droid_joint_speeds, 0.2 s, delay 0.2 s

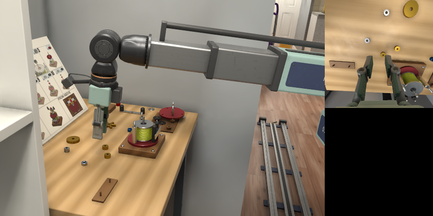R joints -7 95 138 124 -2 -90 7, 786 85 89, 10 -2 -100, -1 -100 2, 28. Torso joints 620. Base. Camera 557 847 466, 8 -93 -36, -99 -10 4

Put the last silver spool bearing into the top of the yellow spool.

[-0.02, -0.09, 0.019, 0.019, -0.01, 0.04, 0.02, 0.71, 0.000, 0.000, 0.000, 0.00]
